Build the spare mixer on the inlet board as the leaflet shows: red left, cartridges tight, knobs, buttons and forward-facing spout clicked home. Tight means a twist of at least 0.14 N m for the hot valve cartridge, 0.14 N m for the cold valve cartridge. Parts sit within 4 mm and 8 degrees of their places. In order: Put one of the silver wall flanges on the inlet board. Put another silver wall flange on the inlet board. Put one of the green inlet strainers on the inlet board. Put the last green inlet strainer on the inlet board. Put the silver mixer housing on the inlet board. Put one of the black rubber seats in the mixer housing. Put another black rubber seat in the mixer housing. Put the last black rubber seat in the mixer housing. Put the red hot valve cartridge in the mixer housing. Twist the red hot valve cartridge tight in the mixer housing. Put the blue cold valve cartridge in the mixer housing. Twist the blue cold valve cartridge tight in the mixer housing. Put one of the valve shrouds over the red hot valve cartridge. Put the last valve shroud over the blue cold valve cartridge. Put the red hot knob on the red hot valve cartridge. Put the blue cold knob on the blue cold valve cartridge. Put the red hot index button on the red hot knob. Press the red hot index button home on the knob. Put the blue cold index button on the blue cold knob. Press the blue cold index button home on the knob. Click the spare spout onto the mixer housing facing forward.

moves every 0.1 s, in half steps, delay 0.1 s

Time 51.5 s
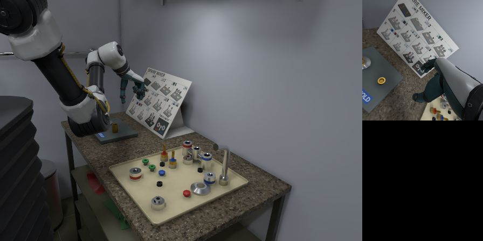C522 R456586511499600500568500573073t515503624i524591626m506591625r490541566l479539560e443575422

R525498476500516500500
R510498488
R503496496498502498500
R498496500
hold
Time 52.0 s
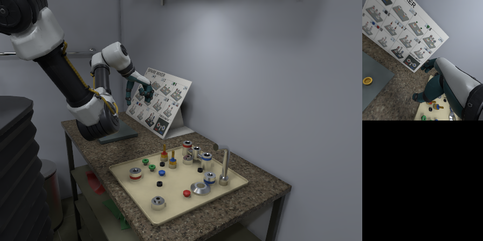C522 R461586507500600500575500566073t515503624i524591626m506591625r490541566l479539560e446575419

hold
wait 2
B500500494
B500500483
B500500469
B500500458
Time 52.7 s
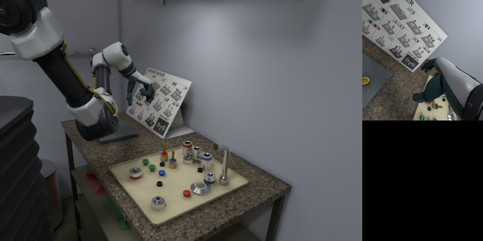C522 R465586504500600500577500564073t515503624i524591626m506591625r490541566l479539560e448575416

B500500447
B500500438
B500500430
B500500425
B500500421
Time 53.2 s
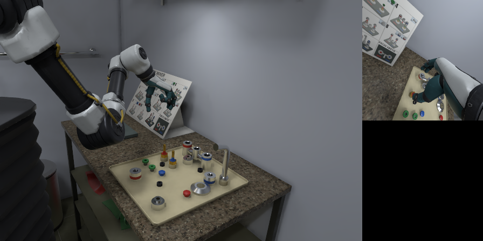C522 R488586485500600500588500548073t515503624i524591626m506591625r490541566l479539560e454575403

B500500419
B500500420
B500500424
B500500429
B500500435
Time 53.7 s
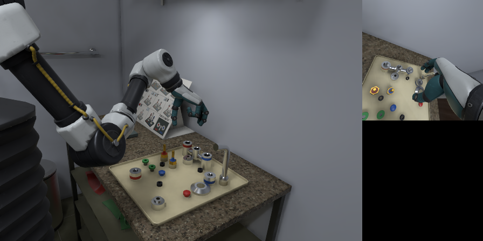C522 R514586449500600500598500522073t515503624i524591626m506591625r490541566l479539560e458575380

B500500444
B500500455
B500500467
B500500480
B500500491
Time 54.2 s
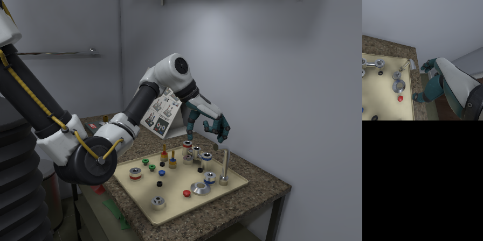C522 R525585421500600500600500502073t515503624i524591626m506591625r490541566l479539560e457575364

hold
hold
R498500502
R497518506
R494540509
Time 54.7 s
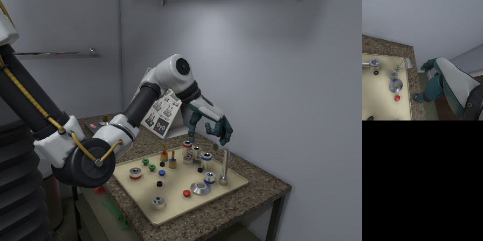C522 R525586420500600500600500501073t515503624i524591626m506591625r490541566l479539560e456575364

R494564509500498500500
R497582506
R498594502
R498596500
R496580499
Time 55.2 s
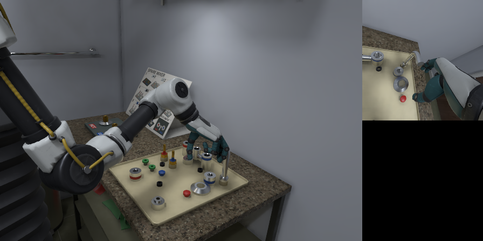C522 R525606421500600500600500502073t515503624i524591626m506591625r490541566l479539560e448579362

R496564499
R498538502
R498522502
R498508502
hold
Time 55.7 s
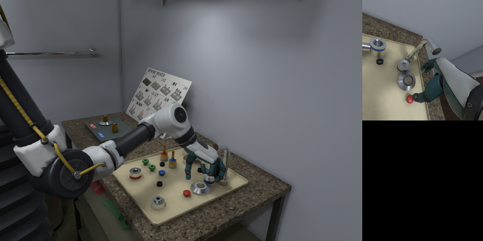C522 R525619422500600500600500502073t515503624i524591626m506591625r490541566l479539560e446580362

hold
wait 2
R498510500
R497524504
R497530516
R497524528
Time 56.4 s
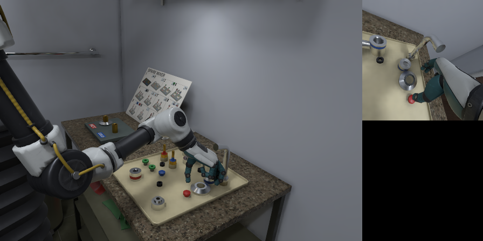C522 R525622422500600500600500502073t515503624i524591626m506591625r490541566l479539560e445581362

R495524530
R494526523
R496522511
R499518504
R498512498
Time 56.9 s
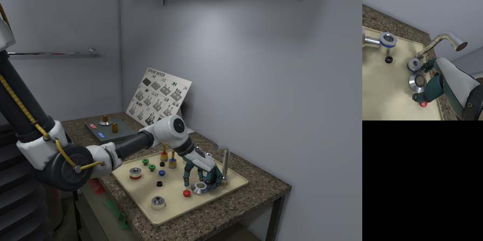C522 R524629428500600500600500502073t515503624i524591626m506591625r490541566l479539560e443580369

R498506500
hold
hold
Rt500506500i500496500m500495500
hold
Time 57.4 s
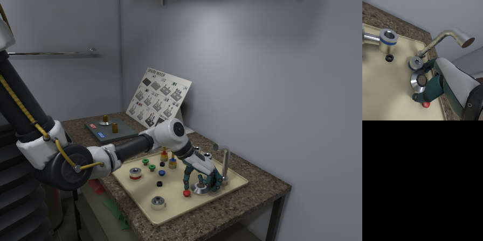C522 R524632427500600500600500502071t515504624i524590626m506590625r490541566l479539560e443580369

Rt500505500i500496500m500495500
Rt500505500i500496500m500495500
Rt500505500i500496500m500495500
Rt500499500i500496500m501500500
Rt500502500i500499500m500499500
Rt500507500i500498500m500497500r500500498l500500499
Rt500513500i499497500m500495500r500500497l501500497
Rt501513499i499495500m500494499
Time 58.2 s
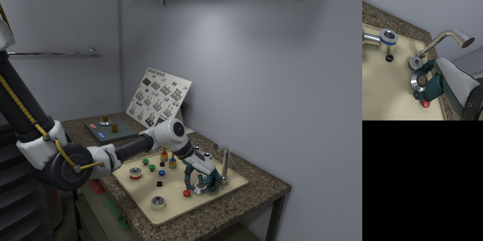C522 R524632427500600500600500502060t515510624i524585626m506585625r490541565l479539559e443580369

Ri499494500m500493499r500500497l501501497
R498496500r500500497
R498490500r500500497l500500498
R498480500r500500497l500500498
R499470494
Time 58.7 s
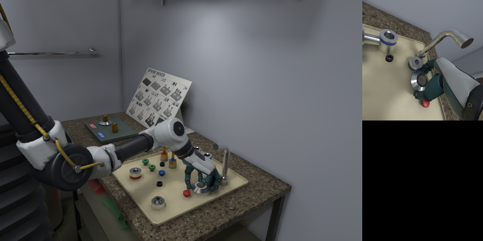C522 R524631427500600500600500502059t515511624i524584626m506585625r490540561l479540555e443580369

R500464488t500512499r500501497l500501498
R501464472
R502462464
R501450472r499501498l500501498
R498432489
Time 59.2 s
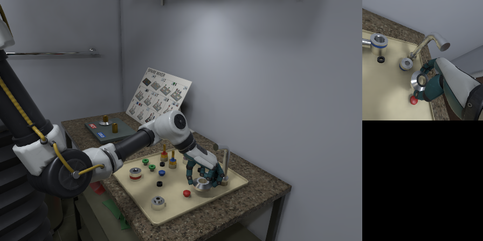C522 R525623421500600500600500502059t515511624i524584626m506585625r490541557l479541552e445581363

R496410499
R498390502
R500378502
R497374508
R484392532500486500500
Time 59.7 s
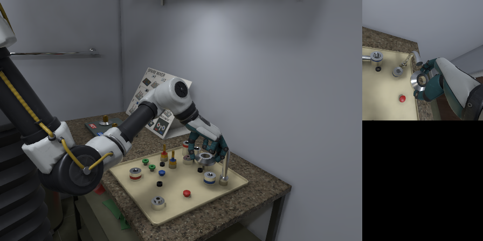C522 R525594421500600500600500502059t515511624i524584626m506585625r490542556l478541551e453577363

R469418562500470502500
R453456591500456502500
R448482609500448500500
R445496618500444500500
R445496616500444498500
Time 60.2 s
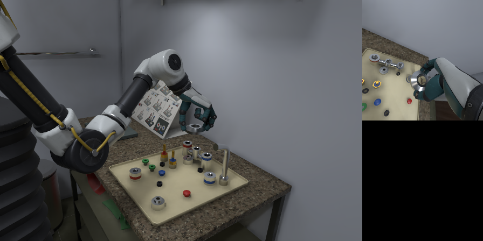C522 R516583441500600500594500535059t515511624i524584626m506585625r490542556l478541551e449576378

R446496612500444498500
R446498610502444500500
R447504606502444500500
R453516595502450500500
R467542563502468500500
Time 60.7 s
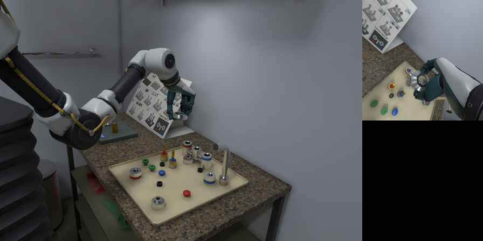C522 R502584470500600500565500576059t515511624i524584626m506585625r490542556l478541551e440571397

R483564529
R493564507
R496546499
R498524498500500498500
R498506500
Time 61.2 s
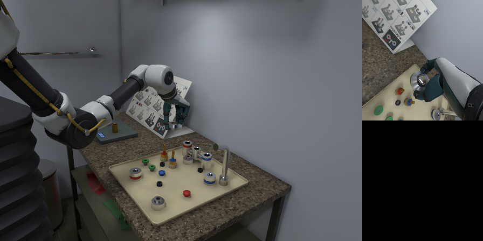C522 R499598477499600500558500582059t515511624i524584626m506585625r490542556l478541551e437571399

hold
hold
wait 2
R498496498
hold
R498496498
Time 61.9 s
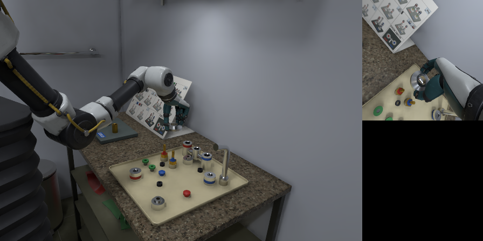C522 R499599477500600500558500582059t515511624i524584626m506585625r490542556l478541551e436571398

hold
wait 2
B500500503
B500500512
B500500527
B500500542
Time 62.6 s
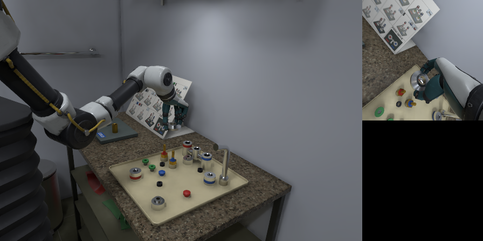C522 R496598481500600500555500584059t515511624i524584626m506585625r490542556l478541551e436571400

B500500554
B500500563
B500500572
B500500576
B500500576
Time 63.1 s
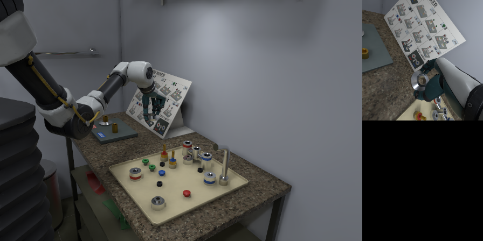C522 R472599503500600500536500593059t515511624i524584626m506585625r490542556l478541551e431571411

B500500574
B500500568
B500500561
B500500551
B500500538
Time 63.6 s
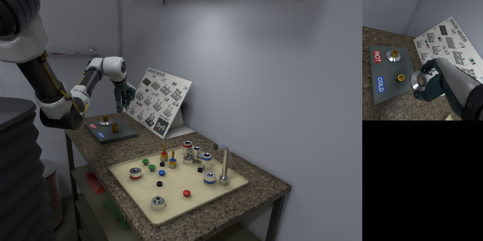C522 R438599523500600500512500599059t515511624i524584626m506585625r490542556l478541551e420571424

B500500523
hold
hold
hold
hold
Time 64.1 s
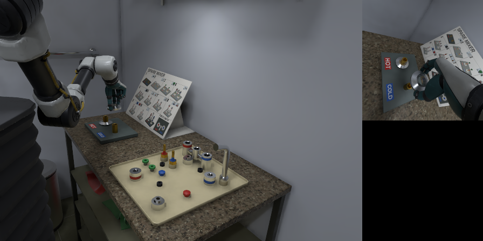C522 R430598526500600500507500600059t515511624i524584626m506585625r490542556l478541551e417571427

hold
R498510498
R499526496
R499542494
R499550494
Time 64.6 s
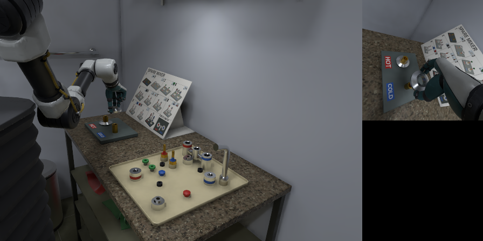C522 R430603526500600500507500600059t515511624i524584626m506585625r490542556l478541551e417572426

R499546496
R496538497
R496524497
R496512497
R498504498
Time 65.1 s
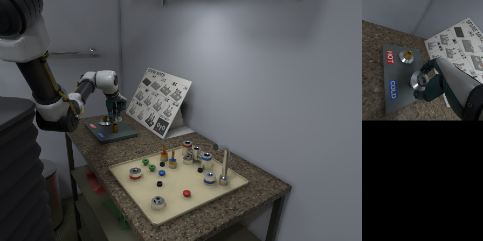C522 R430613525500600500507500600059t515511624i524584626m506585625r490542556l478541551e417574423

hold
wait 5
R496494499
hold
R496496499
hold
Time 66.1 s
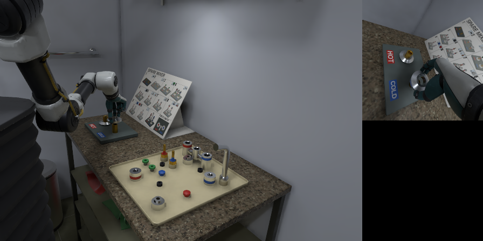C522 R430613526500600500507500600059t515511624i524584626m506585625r490542556l478541551e417574423

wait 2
R498500498t501512499i501495500m499493499r500501500
R498504498
R497508495
R497508495
R498508498
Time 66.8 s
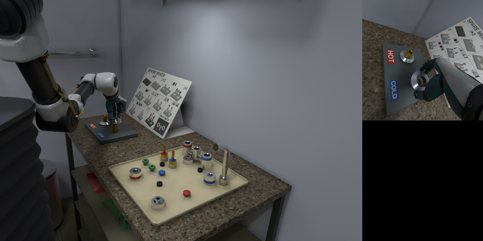C522 R430615525500600500507500600059t515511624i525584626m505585625r490543556l478541551e417574423

R498508498
R498508500
R498508498
R498508498
R498508498
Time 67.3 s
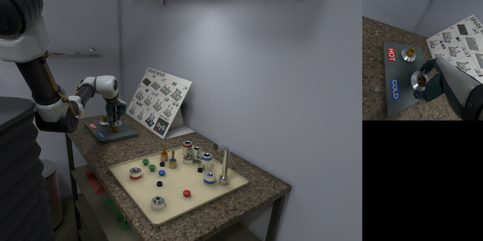C522 R430618526500600500507500600059t515511624i525584626m505585625r490543556l478541551e417574423

R498494498
hold
hold
R498498498i498495499m501493499
hold
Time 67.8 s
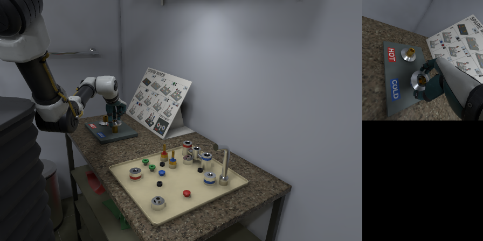C522 R430618526500600500507500600059t516511624i525584626m505584625r490543556l478541551e417574423

hold
hold
R496492497
R498490498
hold
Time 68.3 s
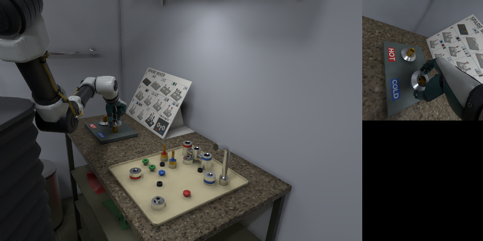C522 R430618525500600500507500600059t516511624i524584625m506584625r490543556l478541551e417574423

hold
R498496498
hold
R498502498
R498506498t499511499
R498508498
R498508498
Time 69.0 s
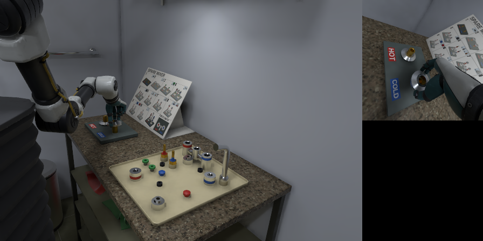C522 R430618525500600500507500600059t515511624i524584625m506584625r490543556l478541551e417574423

R498496498
hold
hold
hold
hold
